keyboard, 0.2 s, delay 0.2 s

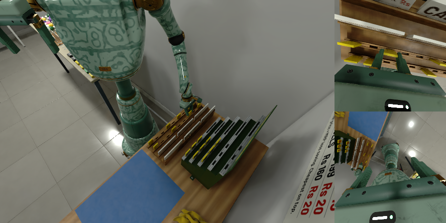R -388 244 399, 0 100 0, -100 0 3, 110. L 125 875 604, 17 97 -17, -69 0 -72, 35. Base. Camera 959, -3 82 57, 100 3 0

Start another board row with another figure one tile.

L> d7 r39 s21 x10
